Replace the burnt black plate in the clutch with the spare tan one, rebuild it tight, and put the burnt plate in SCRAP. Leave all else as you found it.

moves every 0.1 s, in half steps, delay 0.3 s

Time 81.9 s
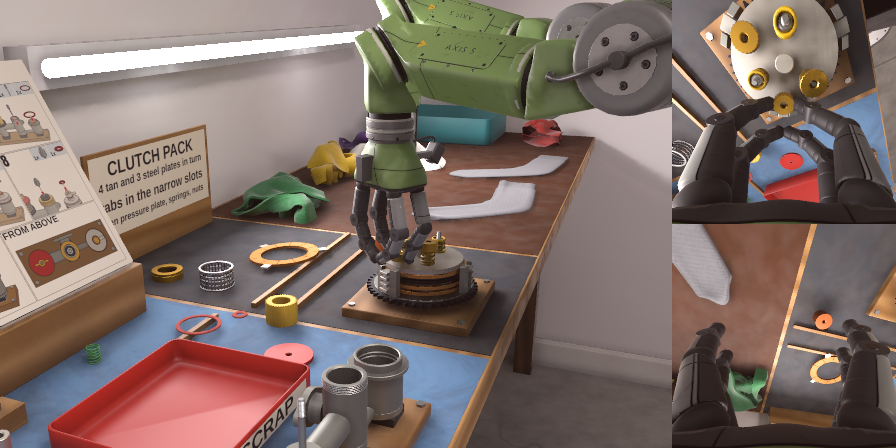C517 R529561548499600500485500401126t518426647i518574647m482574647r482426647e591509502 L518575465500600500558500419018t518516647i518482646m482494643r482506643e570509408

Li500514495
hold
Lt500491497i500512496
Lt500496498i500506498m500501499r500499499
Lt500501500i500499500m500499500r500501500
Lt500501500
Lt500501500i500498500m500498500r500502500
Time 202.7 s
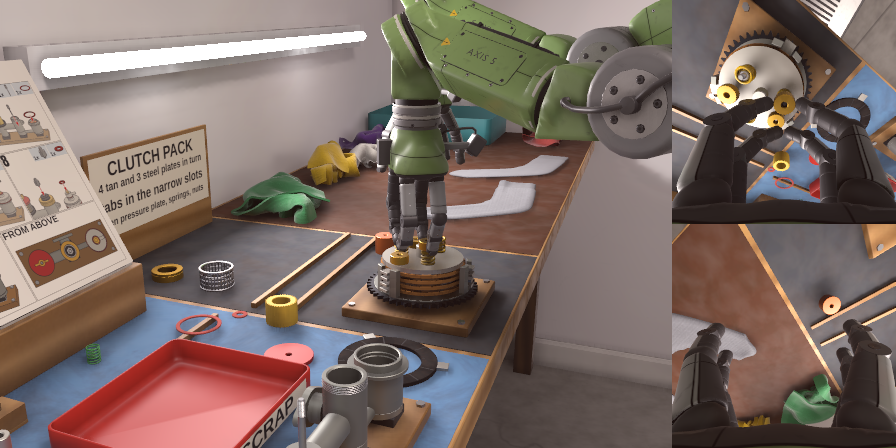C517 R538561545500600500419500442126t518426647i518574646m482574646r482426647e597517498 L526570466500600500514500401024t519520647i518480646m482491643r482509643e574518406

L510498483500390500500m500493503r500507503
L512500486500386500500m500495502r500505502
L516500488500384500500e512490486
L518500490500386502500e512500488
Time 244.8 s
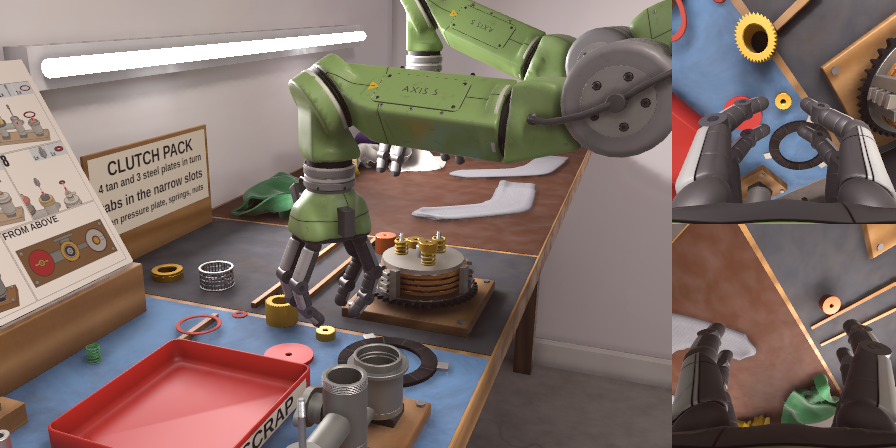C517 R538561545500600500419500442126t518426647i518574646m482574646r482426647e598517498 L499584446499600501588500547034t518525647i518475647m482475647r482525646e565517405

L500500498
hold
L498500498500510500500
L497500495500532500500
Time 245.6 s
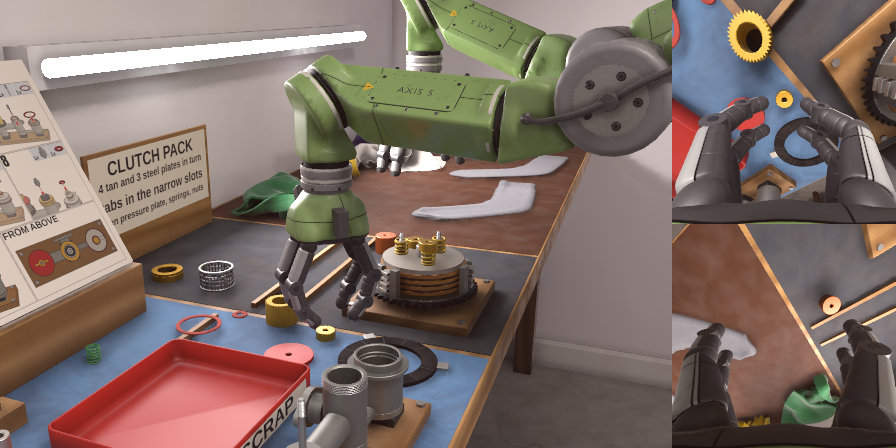C517 R538561545500600500419500442126t518426647i518574646m482574646r482426647e598517498 L498585445500600500595500532034t518525647i518475647m482475647r482525646e564517405

L486500502500616500500
L489500505500616500500
L491498509500616500500
L492500511500614500500
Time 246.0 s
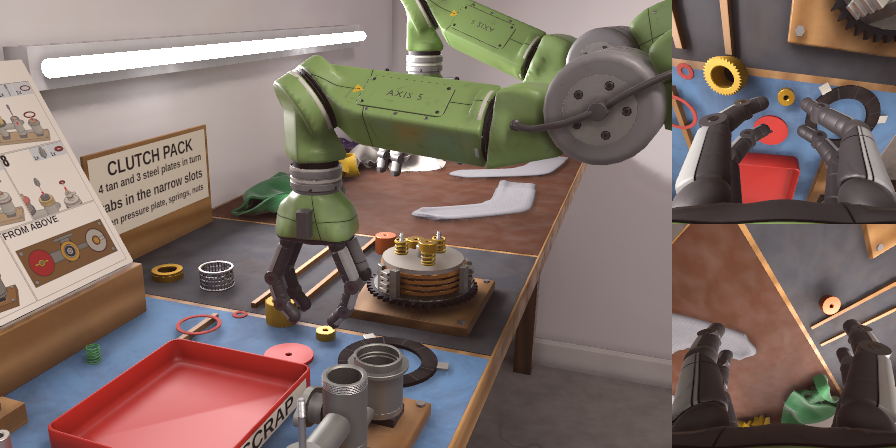C517 R538561545500600500419500442126t518426647i518574646m482574646r482426647e598517498 L495585445500600500591500458034t518525647i518475647m482475647r482525646e562519406

L496502512500614500500
L500504512502612500500
L503508510502598500500
L505512509500576500500
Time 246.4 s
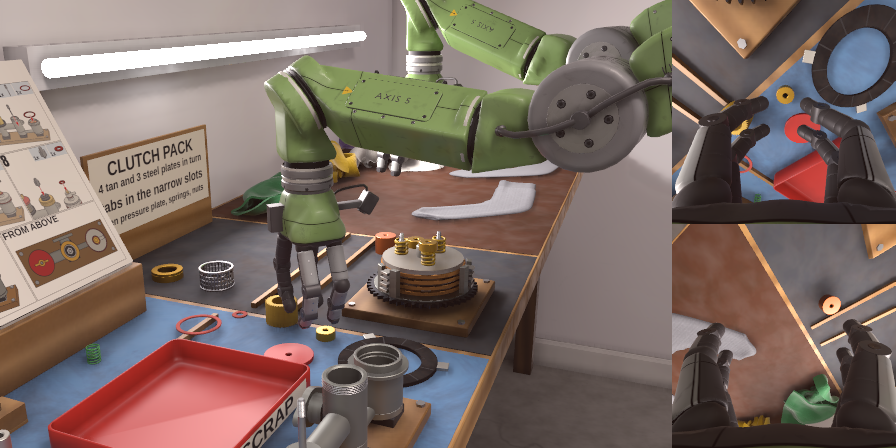C517 R538561545500600500419500442126t518426647i518574646m482574646r482426647e598517498 L493585447500600500530500405034t518525647i518475647m482475647r482525646e559521408

L503518505500548502500
L502522500500522502500
L502522498
L502518500
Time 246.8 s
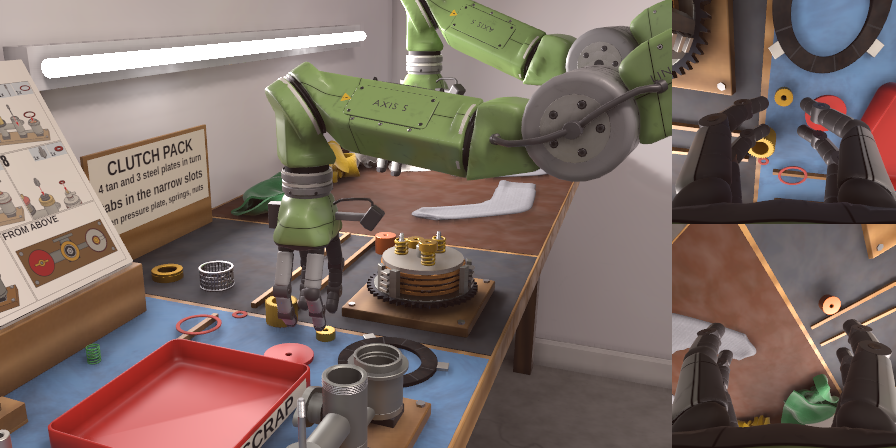C517 R538561545500600500419500442126t518426647i518574646m482574646r482426647e598517498 L493587450501600500467500405034t518525647i518475647m482475647r482525646e559523409

L502512498
L502506498
hold
Le496522501
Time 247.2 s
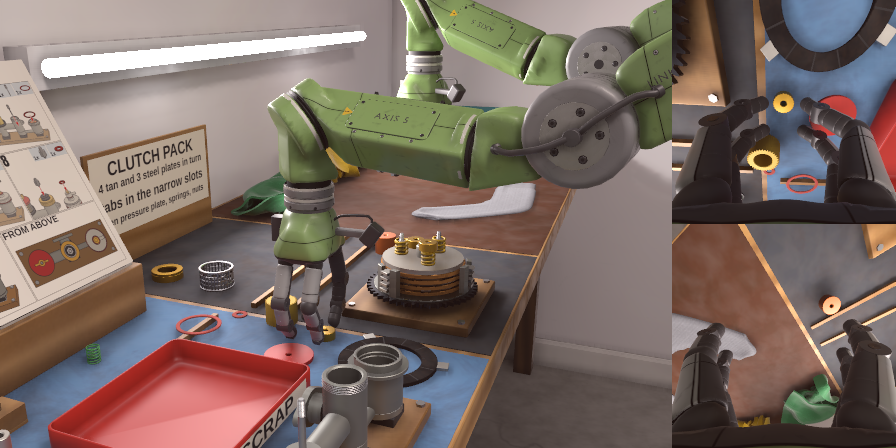C517 R538561545500600500419500442126t518426647i518574646m482574646r482426647e598517498 L493591450500600500462500407034t518525647i518475647m482475647r482525646e559525409

Le496522501
Le496518501
L500500498
hold
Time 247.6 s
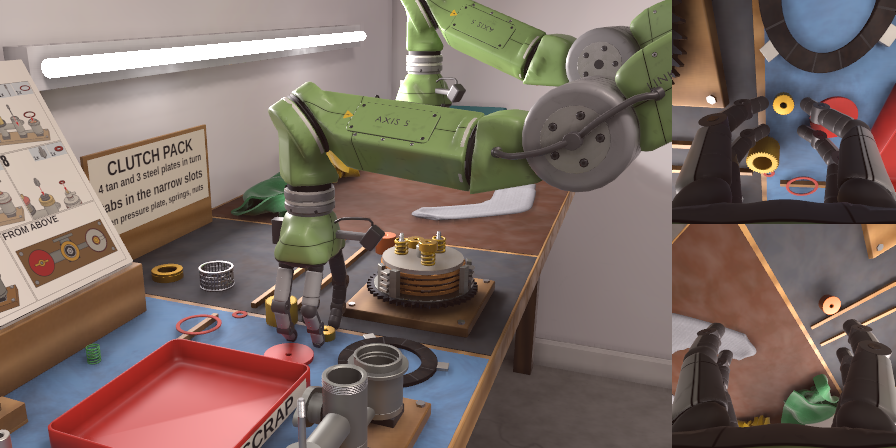C517 R538561545500600500419500442126t518426647i518574646m482574646r482426647e598517498 L493592450500600500463500407034t518525647i518475647m482475647r482525646e559526409

hold
L502500498t500494500i500506500m500506500r500495500
L502502500t500489500i500511500m500511500r500490500
Lt500496499i500506499m500506499r500495499e495512503
L500502498t500492497i500512496m500511496r500489496
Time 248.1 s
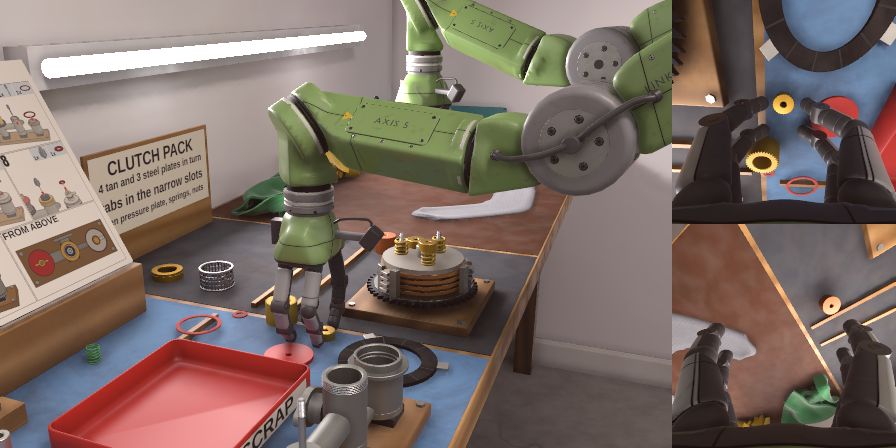C517 R538561545500600500419500442126t518426647i518574646m482574646r482426647e598517498 L493592450500600500463500407034t518525647i518475647m482475647r482525646e559526409

Lt500490496i500516494m500514495r500485495
L500502498500500500500i500514495m500512496r500487496
Lt500490497
L502500498i500514495
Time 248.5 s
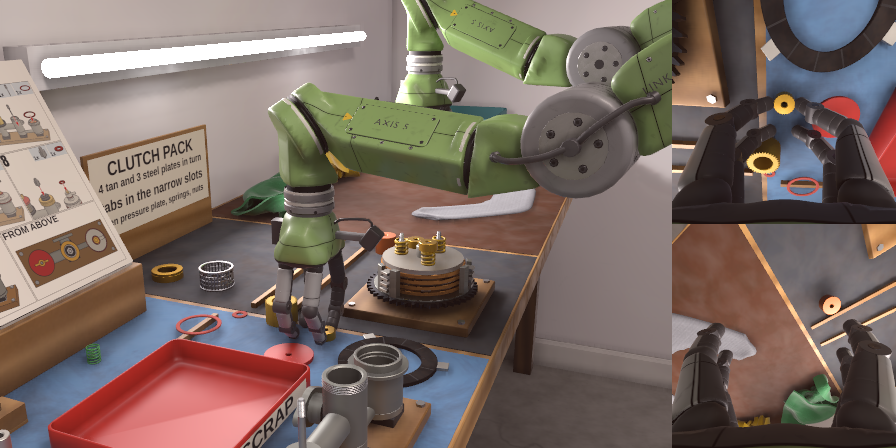C517 R539561545500600500419500442126t518426647i518574646m482574646r482426647e598517498 L493592450500600500463500407020t518518646i518482646m482484645r482516645e559527409

hold
hold
L502498498
L502494498
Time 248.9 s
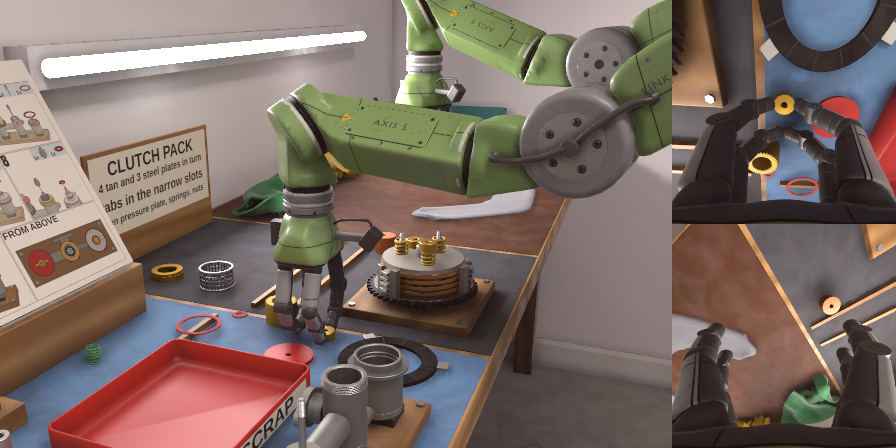C517 R538561545500600500419500442126t518426647i518574646m482574646r482426647e598517498 L493592450500600500463500407018t518517646i518483646m482493643r482506642e558527409

L502490498
L500486500
L500484500
L500484500
L502484498
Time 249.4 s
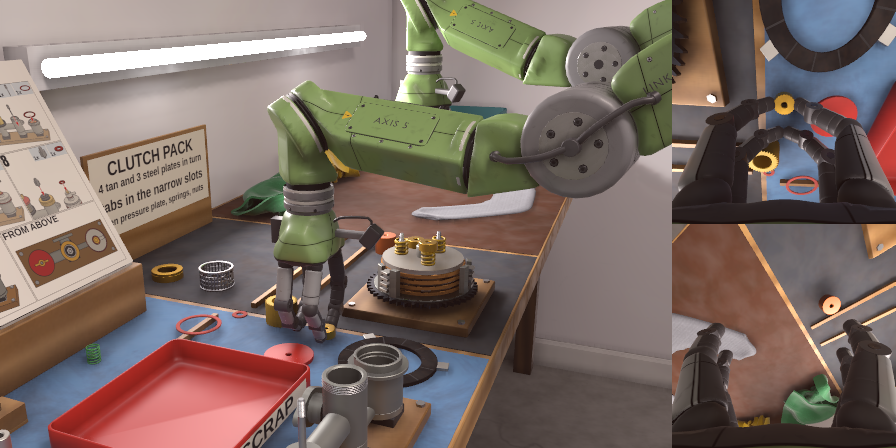C517 R538561545500600500419500442126t518426647i518574646m482574646r482426647e598517498 L493591450500600500463500407018t518517646i518483646m482493643r482506642e559527409

L502488498
L502492498
hold
hold
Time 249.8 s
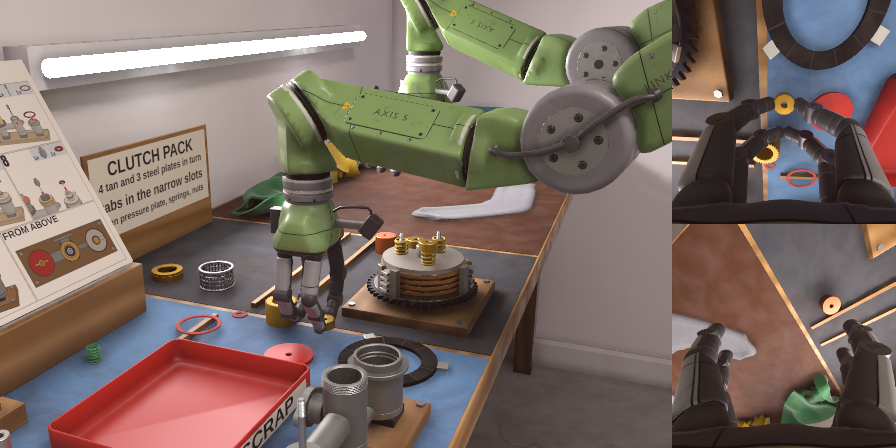C517 R538561545500600500419500442126t518426647i518574646m482574646r482426647e598517498 L493588450500600500463500407018t518517646i518483646m482493643r482506642e559526409

hold
L500492498500494500500
L500484498500490500500
L502474498500484500500
L502468498500478500500
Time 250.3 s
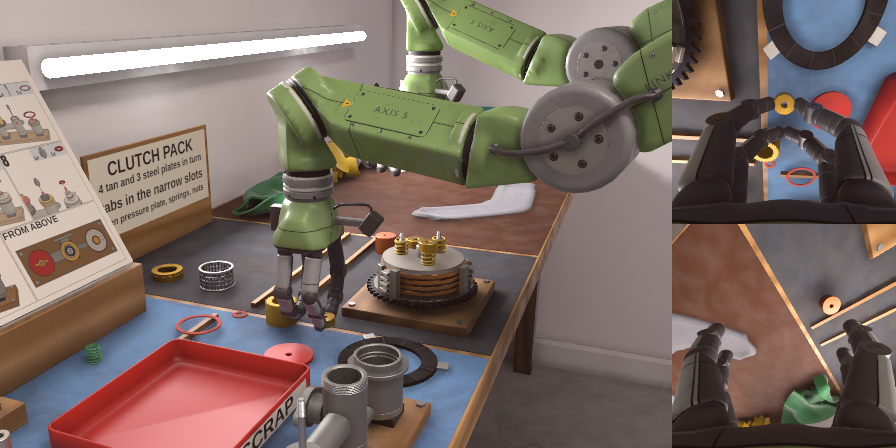C517 R538561545500600500419500442126t518426647i518574646m482574646r482426647e598517498 L493588450500600500463500407018t518517646i518483646m482493643r482506642e559526409

L502460500500472500500
L502456498500468500500
L502452498500464500500
L500450498500464500500
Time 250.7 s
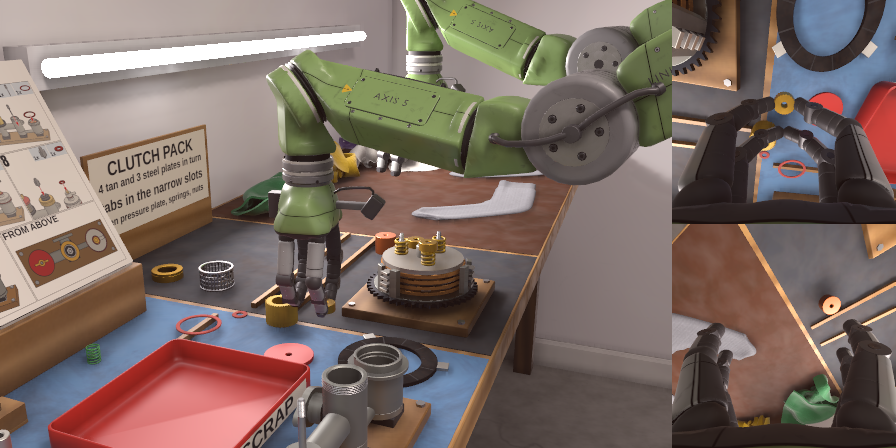C517 R538561545500600500419500442126t518426647i518574646m482574646r482426647e598517498 L493582450500600500476500403018t518517646i518483646m482493643r482506642e559524409

L502452500500464498500
L506456503500464498500
L513464508500462500500
L522474515500462500500
